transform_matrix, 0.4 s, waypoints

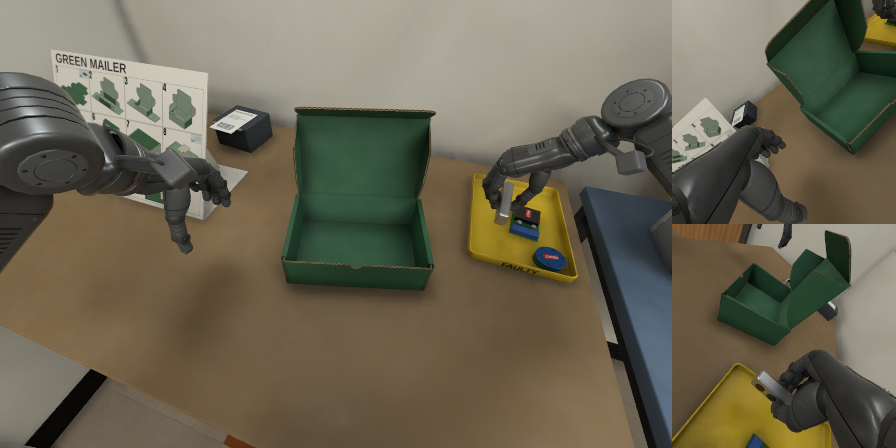R 593 -327 868, 0 0 -100, 33 94 0, 15, tips 16 31 124, 21 61 126, 4 60 125, -12 58 122, -28 57 110. L 473 196 943, 0 0 -100, -97 26 0, 83, tips 15 2 124, 21 -96 125, 4 -96 125, -12 -97 121, -28 -97 106. Base. Head 0 37. Camera 164 -1 1262, 69 0 -73, 0 -100 0
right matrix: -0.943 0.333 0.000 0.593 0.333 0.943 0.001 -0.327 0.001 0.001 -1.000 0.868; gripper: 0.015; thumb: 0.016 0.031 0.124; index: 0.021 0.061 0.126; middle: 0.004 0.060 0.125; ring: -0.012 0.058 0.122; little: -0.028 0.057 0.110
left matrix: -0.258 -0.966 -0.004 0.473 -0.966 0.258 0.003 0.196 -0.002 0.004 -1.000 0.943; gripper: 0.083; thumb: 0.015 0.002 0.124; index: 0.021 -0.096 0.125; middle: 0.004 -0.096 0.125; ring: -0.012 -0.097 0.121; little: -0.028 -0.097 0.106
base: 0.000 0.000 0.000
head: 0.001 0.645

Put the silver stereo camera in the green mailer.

right matrix: -0.928 0.374 -0.001 0.570 0.374 0.928 0.002 -0.313 0.002 0.001 -1.000 0.896; gripper: 0.000; thumb: 0.015 0.049 0.118; index: 0.021 0.049 0.121; middle: 0.005 0.057 0.123; ring: -0.012 0.054 0.121; little: -0.028 0.057 0.109
left matrix: -0.258 -0.966 -0.004 0.473 -0.966 0.258 0.003 0.196 -0.002 0.005 -1.000 0.942; index: 0.021 -0.095 0.125; ring: -0.013 -0.096 0.121; little: -0.028 -0.098 0.106
